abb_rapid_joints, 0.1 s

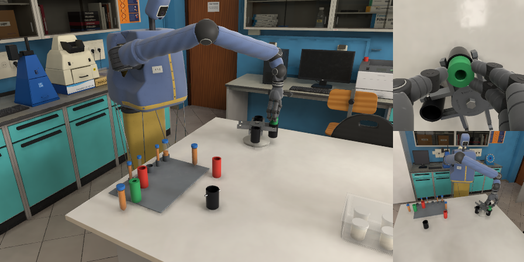R joints 109 -18 -116 69 -67 28 -108, 745 348 1066, -1 -2 -100, 28 -96 2, 32, tips 0 -27 176, 15 28 177, -15 28 178. Torso joints 790. Base. Camera 1724 -1063 1666, -71 59 -38, 65 76 -2
MoveAbsJ [109.3,-18.0,-116.3,68.9,-66.9,28.5,-107.8], vmax, fine, tool0;
g_MoveTo 32.2;
Set_thumb [0.0,-27.0,175.6];
Set_index [15.2,27.9,177.5];
Set_middle [-15.2,27.6,177.6];
Set_torso [790.2];
Set_base [0.0,0.0,0.0];

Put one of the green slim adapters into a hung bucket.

MoveAbsJ [108.3,-17.9,-116.7,69.3,-66.2,27.4,-107.4], vmax, fine, tool0;
g_MoveTo 17.5;
Set_thumb [0.0,-4.7,167.4];
Set_index [15.2,8.2,170.7];
Set_middle [-15.2,9.0,171.7];
